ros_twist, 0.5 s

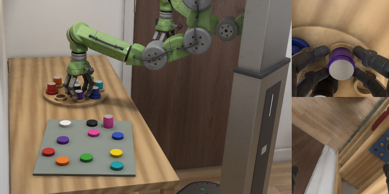R 410 -97 140, 0 0 -100, 0 100 0, 126, tips 18 -74 147, 18 74 147, -18 74 147, -18 -74 147. L 475 397 42, 0 0 -100, 21 98 0, 32, tips 19 25 146, 18 -24 146, -18 -24 146, -18 26 146. Base. Camera -798 1706 802, 54 -75 -39, -80 -60 5

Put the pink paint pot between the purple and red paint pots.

right_twist: {linear: {x: 0.000, y: 0.000, z: 0.000}, angular: {x: 0.00, y: 0.00, z: 0.00}}
right_gripper: {position: 0.126}
right_thumb: {thumb_x: 0.000, thumb_y: 0.000, thumb_z: 0.000}
right_index: {index_x: 0.000, index_y: 0.000, index_z: 0.000}
right_middle: {middle_x: 0.000, middle_y: 0.000, middle_z: 0.000}
right_ring: {ring_x: 0.000, ring_y: 0.000, ring_z: 0.000}
left_twist: {linear: {x: 0.001, y: -0.002, z: 0.042}, angular: {x: 0.00, y: 0.00, z: 0.00}}
left_gripper: {position: 0.040}
left_thumb: {thumb_x: 0.000, thumb_y: -0.006, thumb_z: 0.000}
left_index: {index_x: 0.000, index_y: 0.006, index_z: 0.002}
left_middle: {middle_x: 0.000, middle_y: 0.006, middle_z: 0.001}
left_ring: {ring_x: 0.000, ring_y: -0.006, ring_z: 0.000}
cmd_vel: {linear: {x: 0.000, y: 0.000}, angular: {z: 0.000}}
